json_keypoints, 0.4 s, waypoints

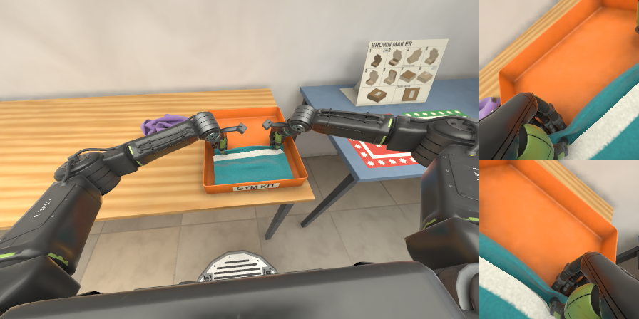R 546 -196 20, -12 6 -99, 99 7 -12, 10, tips 16 38 121, 21 60 124, 4 65 124, -13 64 122, -28 66 109. L 539 21 20, -12 -5 -99, -99 10 11, 9, tips 16 -38 121, 21 -61 124, 4 -64 124, -12 -63 121, -28 -64 109. Base. Head -5 52. Camera 97 -7 525, 61 -5 -79, -9 -100 0
{"right": {"points": [560.7, -202.7, 139.4, 531.4, -197.2, 22.2, 560.9, -195.0, 18.7], "thumb": [16.0, 38.1, 121.1], "index": [20.7, 60.4, 123.8], "middle": [4.0, 65.3, 124.0], "ring": [-12.5, 64.1, 121.8], "little": [-27.6, 66.2, 109.1]}, "left": {"points": [553.1, 27.1, 139.5, 524.7, 22.5, 22.1, 553.4, 19.6, 18.9], "thumb": [16.0, -38.1, 121.1], "index": [21.2, -60.6, 123.7], "middle": [4.3, -63.6, 124.2], "ring": [-12.5, -62.6, 121.4], "little": [-27.6, -64.2, 108.8]}, "base": [0.0, 0.0, 0.000], "head": [-0.089, 0.906]}

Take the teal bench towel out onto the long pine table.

{"right": {"points": [561.2, -203.2, 137.9, 533.8, -196.8, 20.8, 553.5, -195.4, 18.0], "thumb": [17.0, 46.5, 118.8], "index": [20.7, 54.6, 122.3], "middle": [4.0, 60.5, 123.9], "ring": [-12.6, 59.3, 121.8], "little": [-27.3, 62.0, 109.1]}, "left": {"points": [554.8, 26.7, 138.5, 527.5, 22.0, 21.3, 547.2, 20.0, 18.5], "thumb": [17.2, -48.3, 118.1], "index": [20.4, -53.4, 122.4], "middle": [4.3, -58.3, 122.6], "ring": [-12.5, -59.1, 121.4], "little": [-27.6, -61.2, 109.1]}, "base": [0.0, -0.4, 0.000]}
